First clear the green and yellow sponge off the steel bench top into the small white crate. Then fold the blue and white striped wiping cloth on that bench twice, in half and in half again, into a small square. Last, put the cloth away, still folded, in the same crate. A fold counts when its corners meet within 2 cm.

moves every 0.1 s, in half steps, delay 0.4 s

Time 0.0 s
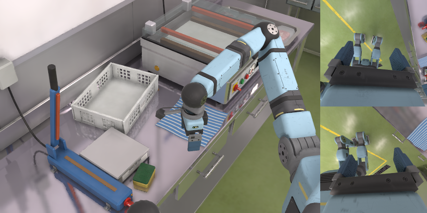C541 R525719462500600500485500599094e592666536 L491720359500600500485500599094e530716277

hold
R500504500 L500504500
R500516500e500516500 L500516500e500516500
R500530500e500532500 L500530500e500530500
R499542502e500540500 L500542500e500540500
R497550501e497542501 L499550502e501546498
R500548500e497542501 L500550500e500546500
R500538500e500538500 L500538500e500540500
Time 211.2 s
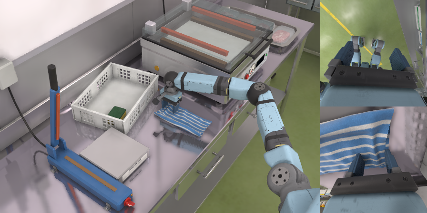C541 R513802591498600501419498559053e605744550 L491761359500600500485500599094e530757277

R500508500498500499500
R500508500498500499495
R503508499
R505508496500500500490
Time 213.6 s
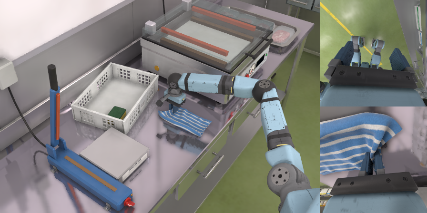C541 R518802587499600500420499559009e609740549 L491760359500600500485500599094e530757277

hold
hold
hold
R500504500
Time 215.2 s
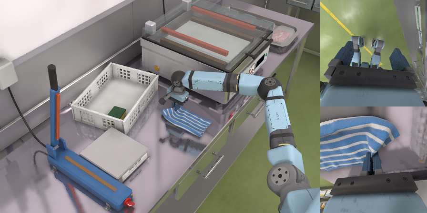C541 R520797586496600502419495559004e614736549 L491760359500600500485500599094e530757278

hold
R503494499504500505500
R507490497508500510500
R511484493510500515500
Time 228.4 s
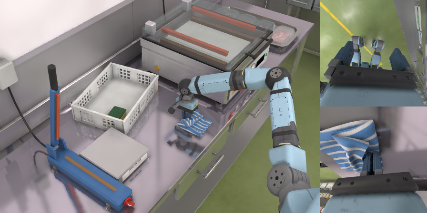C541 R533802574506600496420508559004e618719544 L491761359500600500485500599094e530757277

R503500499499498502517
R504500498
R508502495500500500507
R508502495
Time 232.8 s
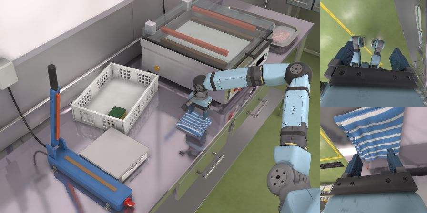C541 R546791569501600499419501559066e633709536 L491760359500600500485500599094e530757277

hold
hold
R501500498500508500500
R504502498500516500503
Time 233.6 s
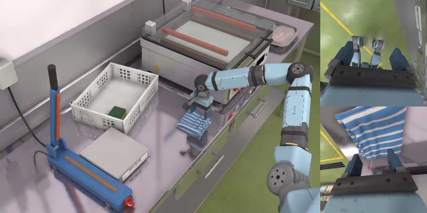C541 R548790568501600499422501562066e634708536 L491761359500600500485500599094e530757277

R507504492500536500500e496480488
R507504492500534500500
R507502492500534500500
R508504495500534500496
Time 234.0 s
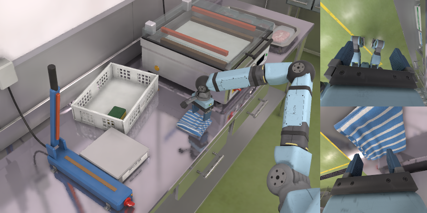C541 R549791567501600499442501582060e634705534 L491761359500600500485500599094e530757277

R508504495500534500500
R506504494500534500500
R506504494500536500500
R506504494498536499496
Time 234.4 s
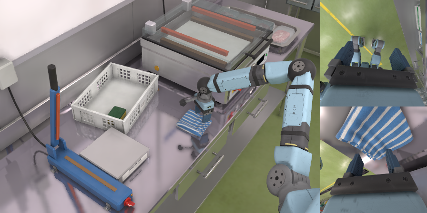C541 R550792566501600499463501593055e633702532 L491761359500600500485500599094e530757278

R507504492498534499500e490482489
R507504492500534500500
R506504494500534500500
R506504494500534500496
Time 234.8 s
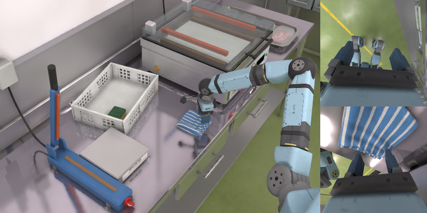C541 R552793564501600499490501599051e632699530 L491761359500600500485500599094e530757278

R506504494500536500500
R506504494500536500500
R506504494500534500500
R507504492500534500497e487480490
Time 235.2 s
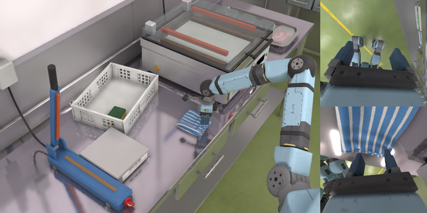C541 R553794563500600498517502599047e630695528 L491761359500600500485500599094e530757278

R507504492500534500500
R506504494500534500500
R506504494500534500500
R508504495500534500497
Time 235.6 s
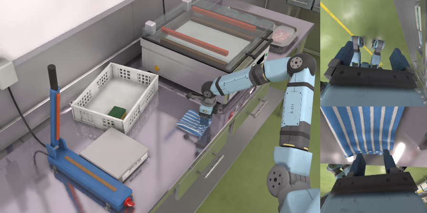C541 R555795562500600498543502590044e629692526 L491760359500600500485500599094e530757278

R506502494500528500500
R505502496498518499500e489490491
R501500498500508500500
R500500500
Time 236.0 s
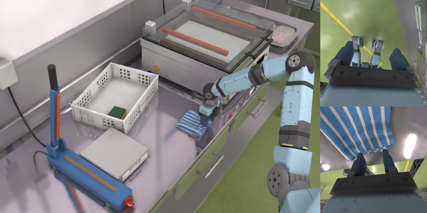C541 R556796560500600499566501575041e626688524 L491761359500600500485500599094e530757277

R500500500500500500500
hold
hold
R502504501
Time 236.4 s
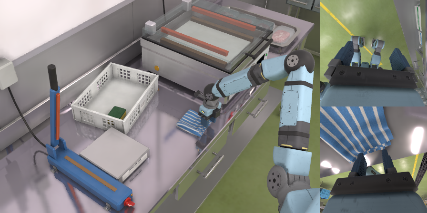C541 R557796559499600499574501567042e624686522 L491761359500600500485500599094e530757278

R503508499
R501512498
R501516498
R500518500
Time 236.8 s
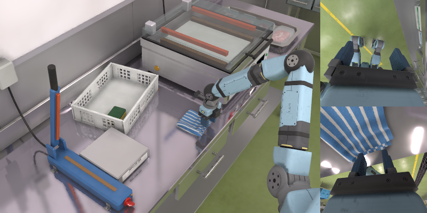C541 R557796559500600498574501567042e624686522 L491761359500600500485500599094e530757278

R500516500
R500512500
R500510500
hold
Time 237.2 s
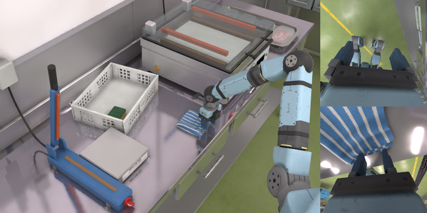C541 R557799559500600498574501567042e623687523 L491761359500600500485500599094e530757278

hold
hold
hold
R500504500
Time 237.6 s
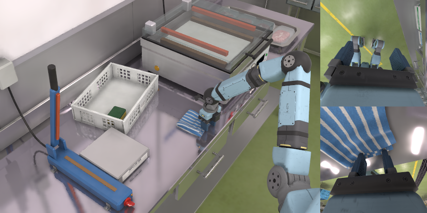C541 R557802559500600498574501567042e622688524 L491761359500600500485500599094e530757278

hold
hold
hold
R500504500
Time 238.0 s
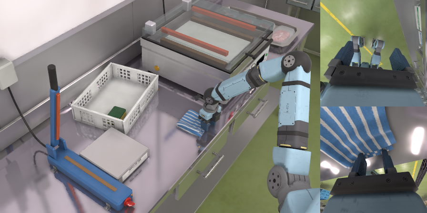C541 R557802559499600499574501567042e622688524 L491761359500600500485500599094e530757278

R500506500
hold
hold
hold
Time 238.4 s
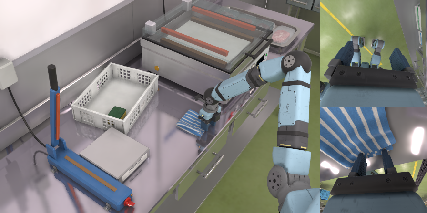C541 R557802559499600499574501567042e622688524 L491761359500600500485500599094e530757278

hold
R498506499497500501500
R498506499497500501504
R498506499
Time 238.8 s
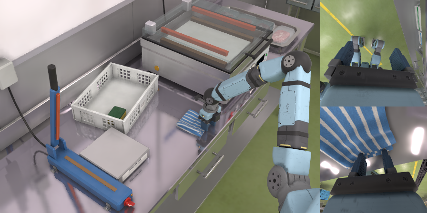C541 R557802559499600499574501567042e622688524 L491761359500600500485500599094e530757278

R498506496500500500508
R498506496
R498506496497500501505
R496506495
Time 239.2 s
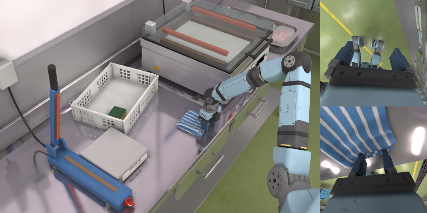C541 R557802559499600498574502567045e623688525 L491760359500600500485500599094e530757278

R495506497498500499505
R493506496
hold
R498506496
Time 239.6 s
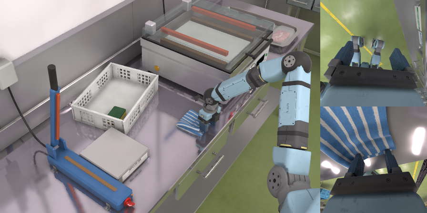C541 R556802558498600498574503567055e622688525 L491761359500600500485500599094e530757278

R499506497
hold
hold
R498500499
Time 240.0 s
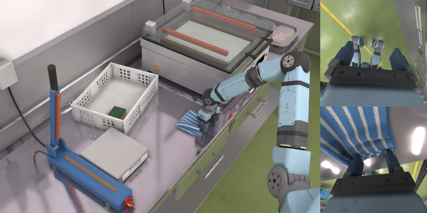C541 R555802558499600498574502567059e622688525 L491760359500600500485500599094e530757278

R498492499
R500482500
R500472500500500500505
R501468498
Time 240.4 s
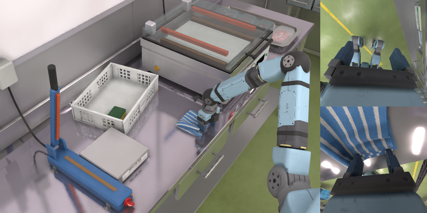C541 R555802558499600498574502567059e621688525 L491760359500600500485500599094e530757278

R501470498500500500510e523496493
R501474503500498500500
R504480505500494500516
R510488511501490498500
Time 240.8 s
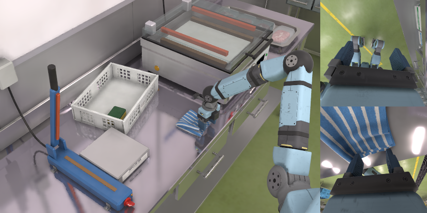C541 R555797558499600498574502567064e623687523 L491760359500600500485500599094e530757278

R518494517503488499508
R518496520503490499500
R516498516501494498500
R509500508500496500500
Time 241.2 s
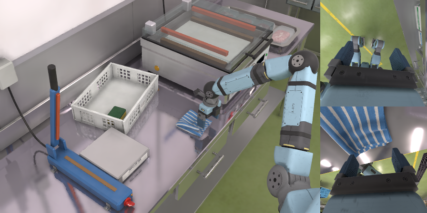C541 R556792558499600498572502569085e628686522 L491761359500600500485500599094e530757278

R503500502
hold
hold
R490502489500502500500
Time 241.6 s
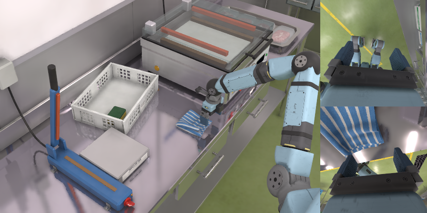C541 R560791562500600499568501574094e631687522 L491761359500600500485500599094e530757278

R483502478499504502500
R475500469495506504500
R470498464494506506500e503508507
R472500465495506504500e513518513
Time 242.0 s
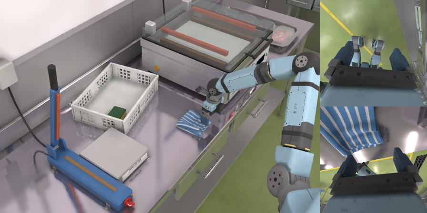C541 R560791562500600499567501574094e631687522 L491761359500600500485500599094e530757278

R476502470495508504500
R483504478494508506500
R488504486494506506500
R495514492497504505500
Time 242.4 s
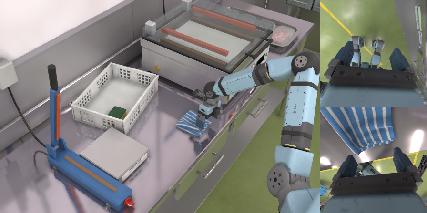C541 R554791555497600496570505571094e630687522 L491761359500600500485500599094e530757278

R499524497
R498532499
R497534501
R500528500
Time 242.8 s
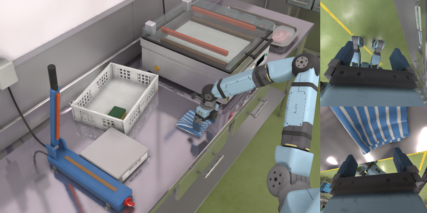C541 R550792550492599493574510567094e632690524 L491761359500600500485500599094e530757278

R500520500
R500510500
hold
hold
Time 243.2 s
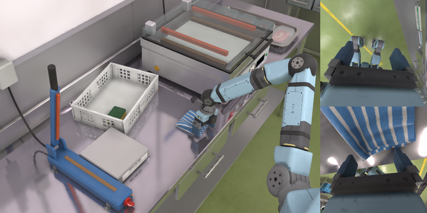C541 R550799550492599493574511566094e630693527 L491761359500600500485500599094e530757278

hold
R500502500
R500504500
hold
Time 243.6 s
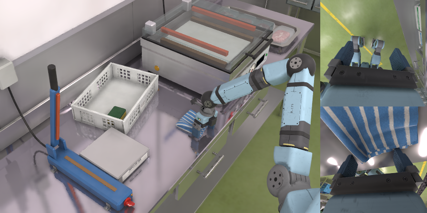C541 R550801550492599493574511566094e629693528 L491761359500600500485500599094e530757278

hold
hold
hold
hold
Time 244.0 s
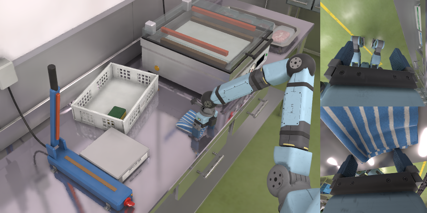C541 R550801550492599493574510567094e629693528 L491761359500600500485500599094e530757278

R500504500
hold
hold
R500504500497502501500
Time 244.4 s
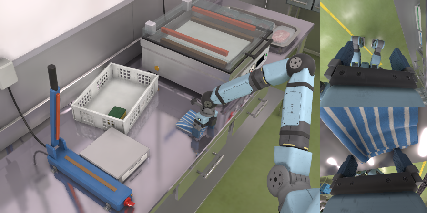C541 R550801550492599493574510567094e629693528 L491761359500600500485500599094e530757278

R503504499
R504504500498502499495
R506504501497500501500
R505504503496500502489
